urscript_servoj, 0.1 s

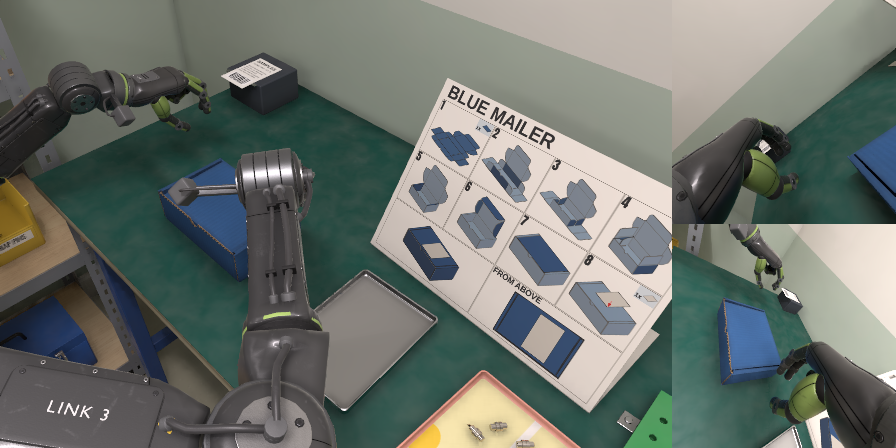R joints 69 51 -72 106 73 -51 4, 512 -128 938, 11 8 -99, 64 76 13, 33, tips 14 23 124, 24 71 125, 6 71 125, -10 40 66, -22 39 60. L joints 24 23 -15 106 10 -59 19, 605 219 919, 47 -1 -88, -88 6 -47, 34, tips 16 -22 125, 24 -71 125, 6 -71 125, -10 -40 66, -21 -39 59. Torso joints 413. Base. Camera 153 -623 1506, 51 52 -69, 71 -70 0
servoj([1.1977, 0.8897, -1.2538, 1.8586, 1.2752, -0.8825, 0.0664]) # right
rq_move(166) # right
set_thumb([0.014, 0.023, 0.124]) # right
set_index([0.024, 0.071, 0.125]) # right
set_middle([0.006, 0.071, 0.125]) # right
set_ring([-0.010, 0.040, 0.066]) # right
set_little([-0.022, 0.039, 0.060]) # right
servoj([0.4126, 0.3930, -0.2661, 1.8421, 0.1671, -1.0246, 0.3347]) # left
rq_move(166) # left
set_thumb([0.016, -0.022, 0.125]) # left
set_index([0.024, -0.071, 0.125]) # left
set_middle([0.006, -0.071, 0.125]) # left
set_ring([-0.010, -0.040, 0.066]) # left
set_little([-0.021, -0.039, 0.059]) # left
set_torso([0.413])
set_base([0.000, 0.000, 0.0000])

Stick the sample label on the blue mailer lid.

servoj([1.2290, 0.8166, -1.2518, 1.6983, 1.4812, -0.9321, -0.2429]) # right
rq_move(167) # right
set_thumb([0.015, 0.022, 0.124]) # right
set_index([0.024, 0.070, 0.125]) # right
set_middle([0.006, 0.070, 0.125]) # right
set_ring([-0.010, 0.041, 0.065]) # right
servoj([0.3783, 0.4043, -0.2171, 1.6905, 0.1343, -0.6903, 0.3254]) # left
rq_move(170) # left
set_thumb([0.015, -0.023, 0.125]) # left
set_little([-0.020, -0.039, 0.059]) # left
set_base([0.000, 0.000, 0.0004])
